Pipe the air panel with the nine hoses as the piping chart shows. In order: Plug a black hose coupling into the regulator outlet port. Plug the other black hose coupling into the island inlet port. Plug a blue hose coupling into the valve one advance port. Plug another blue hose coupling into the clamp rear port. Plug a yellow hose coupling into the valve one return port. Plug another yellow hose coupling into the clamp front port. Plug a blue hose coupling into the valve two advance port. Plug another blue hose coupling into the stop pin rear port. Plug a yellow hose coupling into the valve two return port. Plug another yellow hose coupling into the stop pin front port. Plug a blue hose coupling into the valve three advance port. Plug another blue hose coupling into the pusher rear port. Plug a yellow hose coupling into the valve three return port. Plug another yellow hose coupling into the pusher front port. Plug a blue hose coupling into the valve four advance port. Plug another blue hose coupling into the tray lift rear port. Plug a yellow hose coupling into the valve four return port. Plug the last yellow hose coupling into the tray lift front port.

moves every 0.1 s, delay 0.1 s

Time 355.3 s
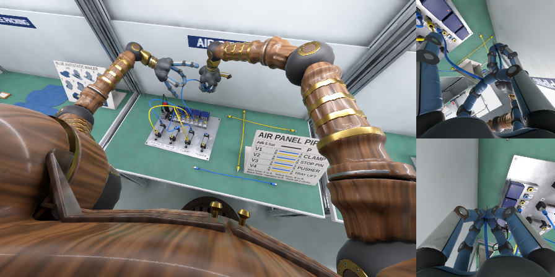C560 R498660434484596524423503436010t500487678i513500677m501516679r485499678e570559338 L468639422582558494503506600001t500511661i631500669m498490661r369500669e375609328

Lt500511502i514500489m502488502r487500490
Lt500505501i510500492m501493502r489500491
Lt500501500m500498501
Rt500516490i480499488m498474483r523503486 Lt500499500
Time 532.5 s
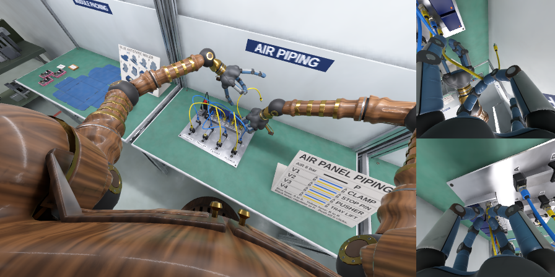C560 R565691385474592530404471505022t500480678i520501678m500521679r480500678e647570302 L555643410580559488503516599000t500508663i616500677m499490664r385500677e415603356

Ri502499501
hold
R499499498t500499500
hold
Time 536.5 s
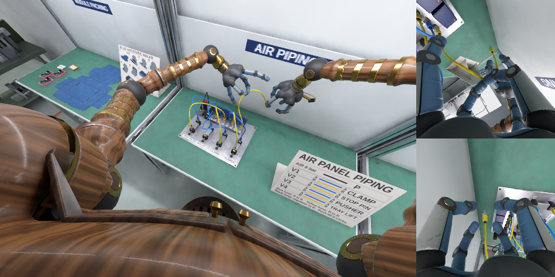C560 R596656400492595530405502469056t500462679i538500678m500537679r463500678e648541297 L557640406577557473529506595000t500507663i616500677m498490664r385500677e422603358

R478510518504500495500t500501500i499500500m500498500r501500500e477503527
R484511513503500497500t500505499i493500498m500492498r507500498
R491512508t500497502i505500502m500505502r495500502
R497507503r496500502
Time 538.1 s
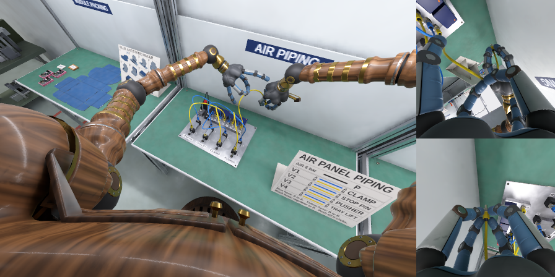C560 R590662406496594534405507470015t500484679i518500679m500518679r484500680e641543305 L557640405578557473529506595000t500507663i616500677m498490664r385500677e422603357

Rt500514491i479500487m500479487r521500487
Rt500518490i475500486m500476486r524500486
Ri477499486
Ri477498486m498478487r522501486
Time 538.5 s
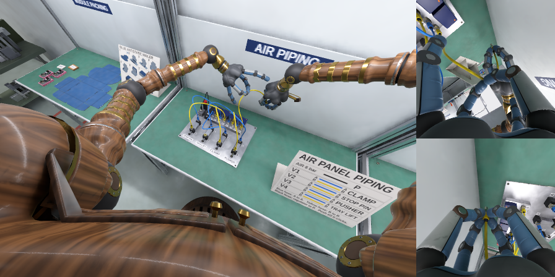C560 R590662406496594534405507470009t500486677i515501677m501515677r487499677e641543305 L557640405578557473529506595000t500507663i616500677m498490664r385500677e422603357

hold
Rm498478486r522502486
Ri477497485
Lt500483484r499500499
Lt500490489i509500496m502518482r490500495
Lt500503496i517500491m502502493r479500489
Lt500511500i522500487m502491499r478500487
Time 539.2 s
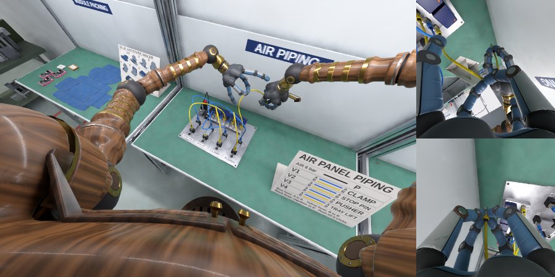C560 R590662406496594534405507470009t500486678i515501677m501515677r487499677e641543305 L557640405578557473529506595000t500508663i620500675m498490663r379500675e422603357

Lt500512501i516500489m502489500r484500489
Lt500510502i514500489m501489503r493500494
Ri477496485m497478486 Lt500503501i509500492m500495502r494500495
Lr494500495
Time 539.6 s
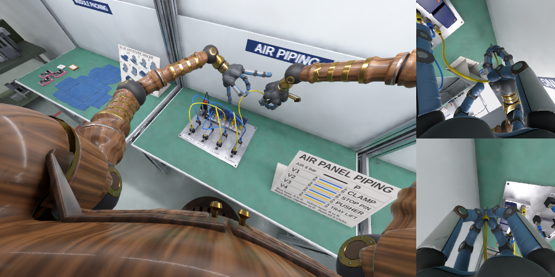C560 R590662406496594534405507470009t500486678i515501677m501515677r487499677e641543305 L557640406578557473529506595021t500521663i642500661m500480663r363500666e422603357

Lt500499500m500501500
Lr495500496
R498498499500501500500i477495485m496478486r521503486 L499498499r495500496
R493493496500504501500 L497497500r495500496
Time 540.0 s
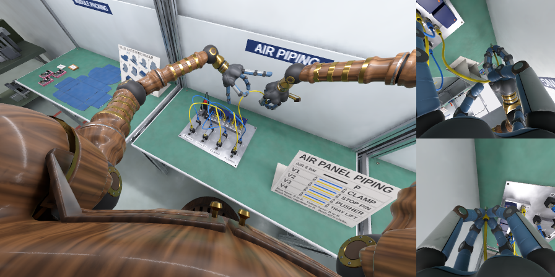C560 R590662406496594534405507470009t500486678i515501677m501515677r487499677e641543305 L557640405578557473529506595020t500520663i646500657m500480663r360500663e422603357

R487486494501508501500 L493494501r495500496
R481479491502513502500 L488489502
R476474488501517503500e489482505 L483485504
R474472488501518504500e491486504 L479479506500499501500r498500498
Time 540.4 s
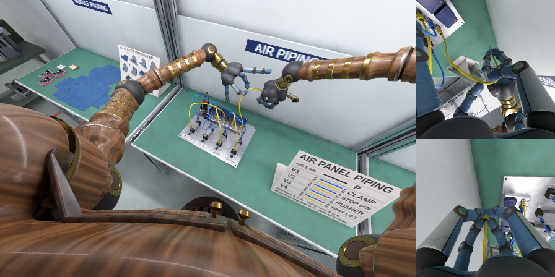C560 R584655403499593536401505485009t500486678i515501677m501515677r487499677e638536305 L554637407578557473529506595020t500520663i646500657m500480663r356500659e419602357

R473472488501517504500e497498502 L478472507499499501500
R474474488501517504500e495498504 L479466507498498503500
R472478487501517503500e489494508 L482464506497496505500
R467485485501517503500i476499485m499477485r523501485e484495513 L484463505496493507500
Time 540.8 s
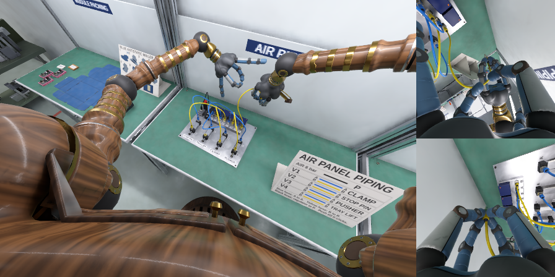C560 R573644398504593537401499512009t500486678i515501677m501515677r487499677e636532306 L545624410577559474526509596020t500520663i646500657m500480663r356500659e413593358

R462493482501517503500e480498517 L484465505495491509500
R456498480502516503500e476502521 L484471504494490510500
R453502478501515503500e473506523 L482480506493489511500
R452504478501515503500e471508524 L478489508493489512500
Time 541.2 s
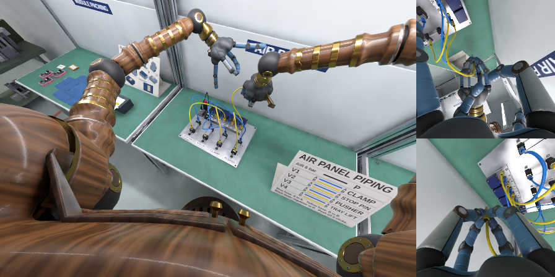C560 R555641390509592538407494537009t500486678i515501678m501515677r487499677e627531314 L537612413571567480509520598020t500520663i646500657m500480663r356500659e408578360

R452503479501515503500e467509525 L474496510493489512500
R451502478501515503500e466509524 L470504511493488512500
R452502477501516504500e464510523 L467508513493488512500
R452503477501516504500e463511522 L465510513493488512500
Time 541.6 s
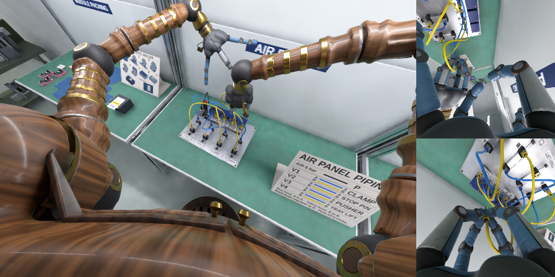C560 R534643381513592537419489557009t500486678i515501678m501515677r487499677e612534323 L525612418561577483487531594020t500520663i646500657m500480663r356500659e404568359

R452504478501515503500e459513522 L466510513494489512500
R453506478501515503500e456517521 L467510513494489513500
R453508478502515503500e456518519 L467510513493488513500
R453511478502515503500e454519517 L467511513493488513500
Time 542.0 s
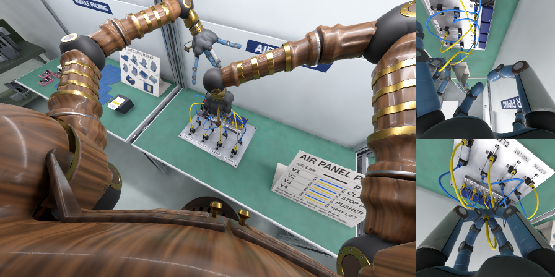C560 R513646371517592535436484575009t500486678i515501678m501515677r487499677e593540332 L509617424550585484464536586020t500520663i646500657m500480663r356500659e403562358

R454514478501515503500e452522515 L467510513494488512500
R456518479501515504500e455524512 L467510513494489512500
R461521481502515504500e459525509 L466511513493489513500
R472525486502515504500e467526506 L467510513493488513500
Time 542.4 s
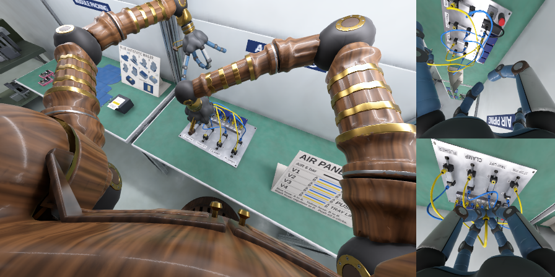C560 R493653362521593532456480588009t500486678i515501678m501515677r487499677e573549337 L493623431537591482443537573020t500520663i646500657m500480663r356500659e405558359

R484529491502516504500 L468510513493488513500
R497535496501515504500 L468511514493489513500e523498507
R504539500501513503500 L469510513494489512500e524498509
R506540502502510503500 L473508511495490511500
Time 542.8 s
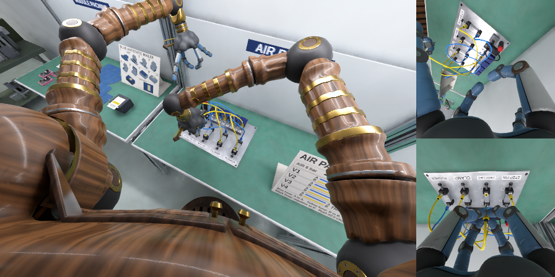C560 R488667359524593528479477595009t500486678i515501678m501515677r487499677e567561338 L477627437524594477425533557020t500520663i646500657m500480663r356500659e412556361

R505539502501507502500 L478507508496492509500
R505536504e498526499 L483505505497494507500
R506531507e498519499 L489503503498497505500
R509523512e502514499 L495501501499499503500
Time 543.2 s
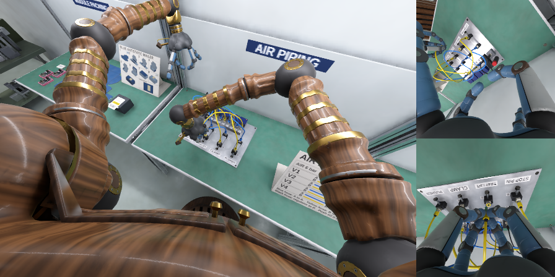C561 R490685361525593526488476596009t500486678i515501678m501515677r487499677e565573338 L467631441516595473415527545020t500520663i646500657m500480663r356500659e417557362

R512517516e505511499
R513511519e507507499
R512507517e507507499
R509504513e506506499
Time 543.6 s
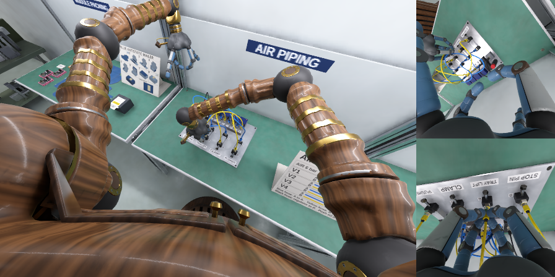C560 R494692369524593527488476596009t500486678i515501678m501515677r487499677e568576338 L466631441514595472414526545020t500520663i646500657m500480663r356500659e418557363

R506502508e501502500
R503501503e500501500
hold
hold
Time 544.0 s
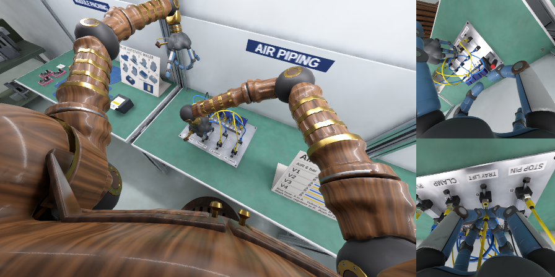C561 R496693372524593527488475596009t500486678i515501678m501515677r487499677e569576338 L466631441514595472414526545020t500520663i646500657m500480663r356500659e418557363

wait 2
R501499499
R502499499 L502499497
L503499497
hold
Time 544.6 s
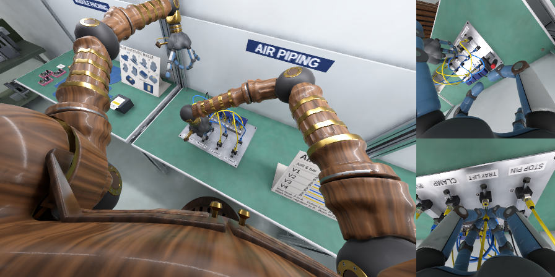C561 R497693372524593527488475596009t500486678i515501678m501515677r487499677e569576338 L467631441514595472415526545020t500520663i646500657m500480663r356500659e418557363

hold
hold
R502503499t500520487i471499480m499471481r529501480
R502506499499501499500t500521486i469499478m499470479r530501478
R502507499
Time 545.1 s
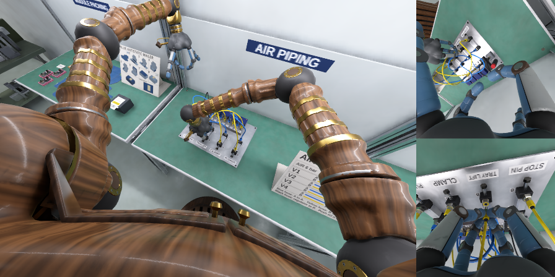C560 R497694372524593527488476596009t500486678i515501677m501514677r487498677e569577338 L467631441514595472415526545020t500520663i646500657m500480663r356500659e418557363

R501506499500500500500
R501506499
R501505500
hold
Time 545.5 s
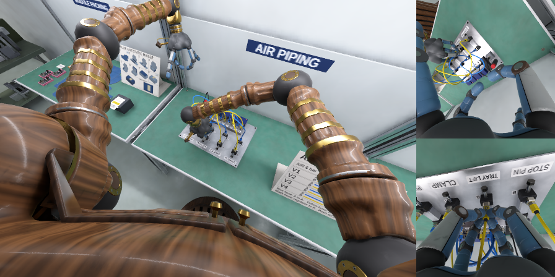C560 R497697372525593526488476596009t500486678i515501677m501514677r487498677e568579337 L467631441514595472414526545020t500520663i646500657m500480663r356500659e418557363

hold
L501499498
hold
R501502499t500523484i466499475m499467476r533502475
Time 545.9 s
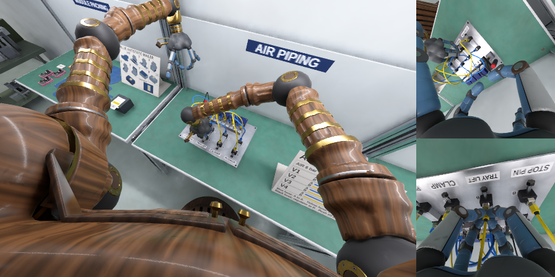C560 R497697373525593526488476596009t500486678i515501677m501514677r487498677e568579338 L467631441514595472415526545020t500520663i646500657m500480663r356500659e418557363

R501506499t500525483i464499473m499465474r535502473
R502511499t500525482m499465473r535502472
R502514499i464498472
R502517499e496512498
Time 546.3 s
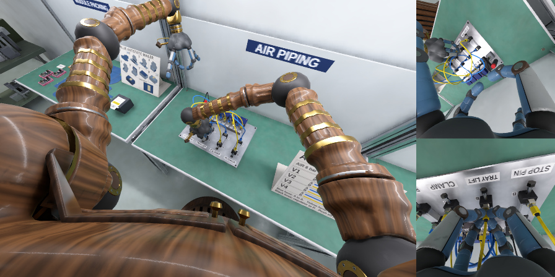C560 R497699373525593526488476596008t500487677i515502677m501514677r487499677e567581338 L467631441514595472414526545020t500520663i646500657m500480663r356500659e418557363

R502514499e495507499
Re497507499
R502507500
R502502500
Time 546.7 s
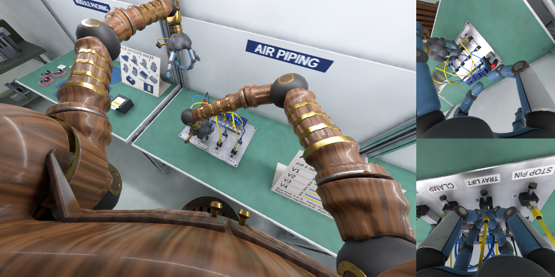C560 R497700373525593527488476596008t500488676i514503676m501515677r487499677e567581338 L467631442514595472414526545020t500520663i646500657m500480663r356500659e418558364

R502501500
R502502499
hold
hold
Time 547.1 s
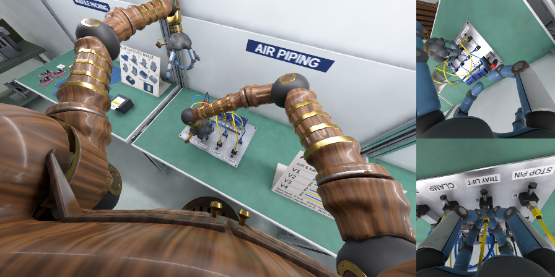C560 R497700372525593526488476596008t500488676i514503676m501515677r487498677e567581337 L467631441514595472415526545020t500520663i646500657m500480663r356500659e418557363

Rt500523484i466497474r535502473 L501495498t500503500m500497500
Rt500516490i474497483m499474482r526502482 L501492498t500508500m500492500
Rt500501498i493497495m499492495r506502495 L501491498t500513500m500486500
R502501499t500491502i507497502m499507501r491502501 L500492498t500514505m500483508
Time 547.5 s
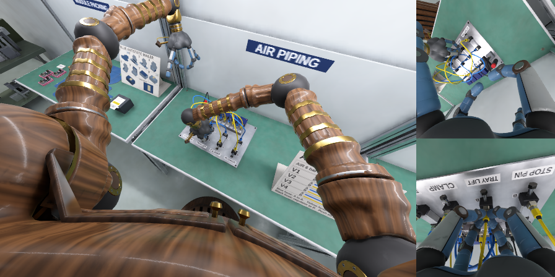C560 R497700373525593526488476596008t500487677i514503677m501515677r487498677e567581337 L467629441514595472415526545030t500525663i646500657m500476663r356500659e418556363

R502497499t500489502i509497502m499509502r489502502 L500492499t500517515m500485513
R502491499t500489503i510497503m499509502r489502503 L501492498m500489512
R500484498t500496501m499508502r494501502 L502494497t500507508m500493508
R498479495i502500500r499500500e499487502 Lt500504503m500497503
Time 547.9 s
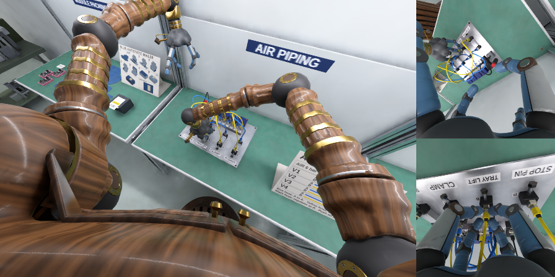C561 R497698372525593526488476596026t500477679i522500678m500522678r477500678e568580337 L467627441514595472414526545065t500543676i646500657m500459674r356500659e418555362

R493478489i499500500r501500500 Lt500501500
R489477484t500501500 Lt500500499
R487475479m499500501
R486471476m500499500e493485501
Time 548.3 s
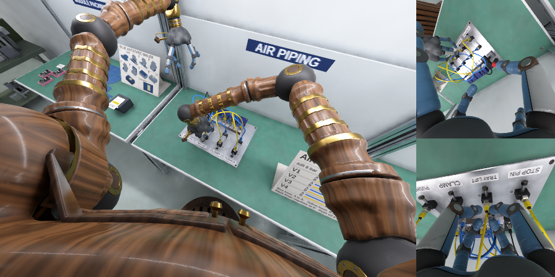C561 R493687367525593526488476596031t500476679i524500679m500527679r476500679e567572338 L467625441514595472415526545070t500545678i646500657m500456678r356500659e418554363

R489465478m500497500e495480501 L501499498
R492457484m500497499e498476501
R496452490e501474500
R500448495e505471499
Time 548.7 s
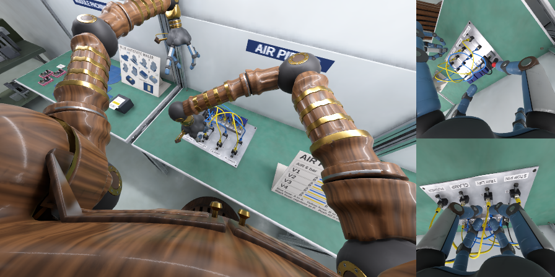C560 R489671359525593527488476596028t500477679i524500679m500524679r477500679e567561338 L467626441514595472415526545069t500545677i646500657m500456678r356500659e418554363

R511452497e516470497
R523458496e525474496 Le508501501
R536466495e536478494
R545473494e543478491
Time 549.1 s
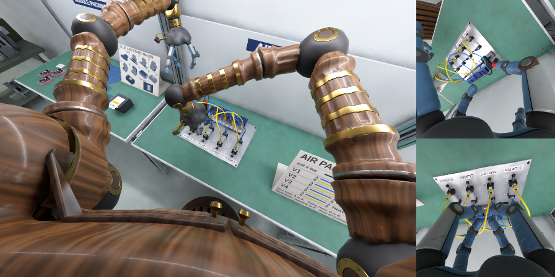C561 R493652358525593527488476596028t500477679i524500679m500524679r477500679e574550337 L467626441514595472415526545069t500545677i646500657m500456678r356500659e418554363

R546481493499496500500e544481488
R540486493499492500500
R533492494499487499500
R528497495498483499500
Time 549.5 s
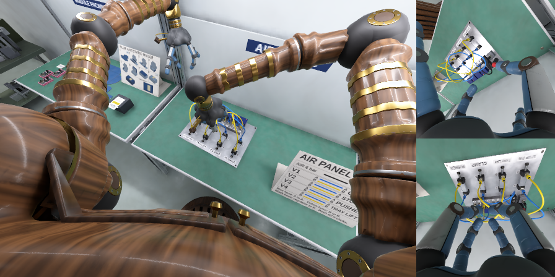C560 R513643356522593528480476595028t500477679i523500679m500524679r477500679e597541331 L467626441514595472414526545069t500545677i646500657m500456678r356500659e417554363

R526498496498482499500e534493486
R527498496498482500500e533493484
R527499495498482500500e536494482
R527499495498481500500e536495480
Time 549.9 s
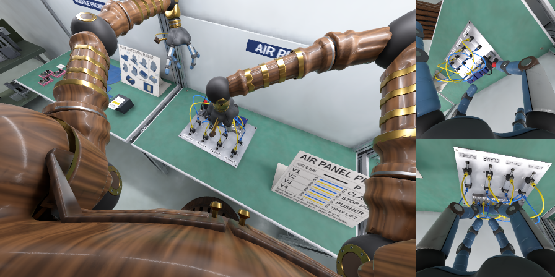C560 R524643355514594531454479586028t500477679i523500679m500524679r477500679e613537324 L466626441514595472415526545069t500545677i646500657m500456678r356500659e418554363

R526498495499481500500e534496479
R526498495499482500500e535495477
R526499495498482500500e533495476
R526499496498481500500e532495474
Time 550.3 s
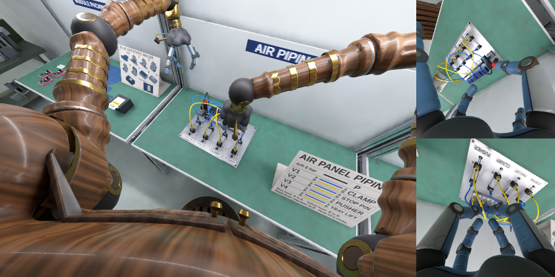C560 R535642353505595532431481569028t500477679i523500679m500524679r477500679e628534314 L466626441514595472415526545069t500545677i646500657m500456678r356500659e417554363

R526498496498481500500e531495473
R526498495498482500500e531496472
R526498496499482501500e528496471
R526499496499482501500
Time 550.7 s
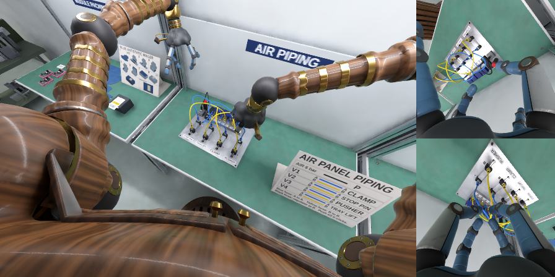C560 R546642352496596529414482547028t500477679i523500679m500524679r477500679e641531302 L466626441514595472415526545069t500545677i646500657m500456678r356500659e417554363

R526499495498481500500e526503472
R525499496498481500500e529517472
R525499496499482500500e526517473
R526499496499482500500
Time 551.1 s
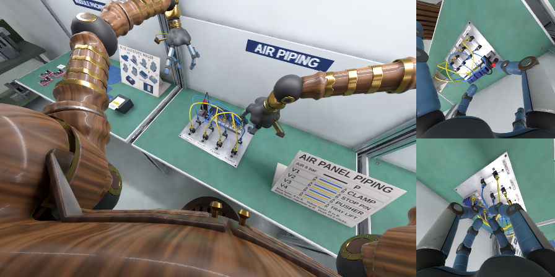C560 R557642351488596524404483521028t500477679i523500679m500524679r477500679e653534289 L466626441514595472414526545069t500545677i646500657m500456678r356500659e417554363

R526498496498481500500
R525498496498481500500
R524498496499481500500
R524499496499482500500
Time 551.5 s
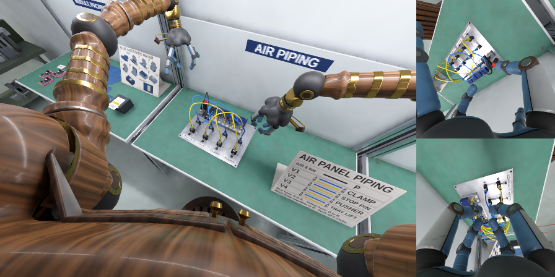C560 R567641350483597519402483496028t500477679i523500679m500524679r477500679e658535280 L466626441514595472414526545069t500545677i646500657m500456678r356500659e417554363

R520499497499486500500e507505488
R514499498499490500500
R506499498499494499500
hold
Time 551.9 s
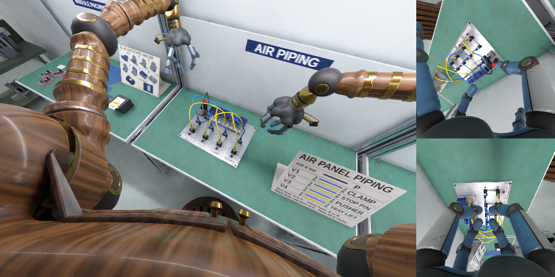C560 R575641349479597513405482474028t500477679i523500679m500524679r477500679e662537273 L466626441514595472414526545069t500545677i646500657m500456678r356500659e417554363

hold
hold
R500500499
hold
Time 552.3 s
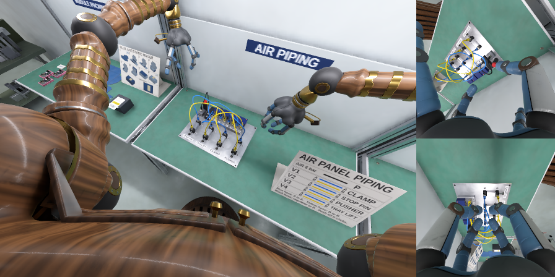C560 R576641349479597512405483473028t500477679i523500679m500524679r477500679e662537273 L466626441514595472414526545069t500545677i646500657m500456678r356500659e417554363

hold
L499499498
R499500499
hold
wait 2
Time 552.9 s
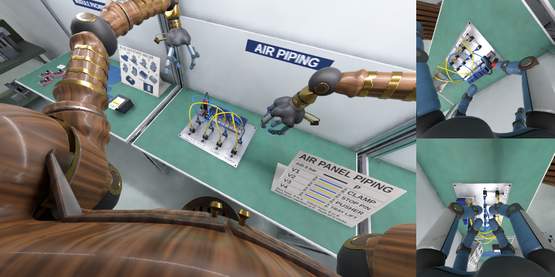C560 R575641349479597512405483473028t500477679i523500679m500524679r477500679e662537273 L466626441514595472414526545069t500545677i646500657m500456678r356500659e417554363

Rt500495500i505500500m500505500r495500500
Rt500489500i511500500m500511500r489500500
Rt500484500i516500500m500516500r484500500
Rt500483500i518500500m500518500r482500500
Rt500484500i517500500m500517500r483500500
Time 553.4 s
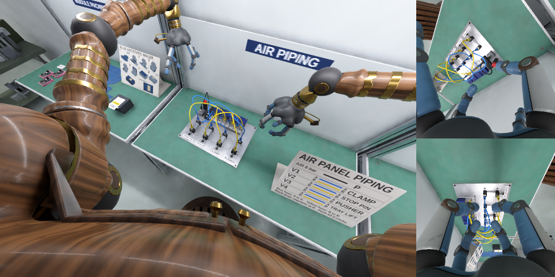C560 R575641349479597512405483473053t500463679i535500679m500535679r465500679e662537273 L466626441514595472414526545069t500545677i646500657m500456678r356500659e417554363

hold
hold
hold
hold
hold
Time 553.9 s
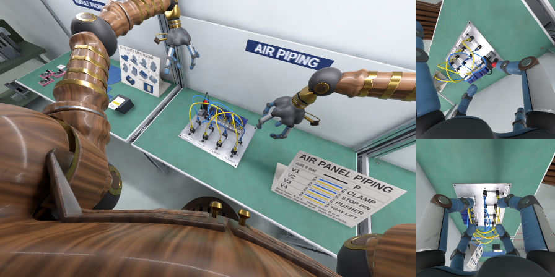C560 R575641349479597512405483473080t500450679i549500679m500550679r451500679e662537273 L466626441514595472414526545069t500545677i646500657m500456678r356500659e417554363

hold
hold
hold
R499498499
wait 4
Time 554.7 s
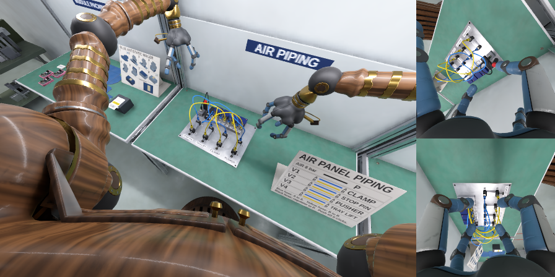C560 R575641349479597512405483473080t500450679i549500679m500550679r451500679e662537273 L466626441514595472414526545069t500545677i646500657m500456678r356500659e417554363

hold
hold
hold
hold
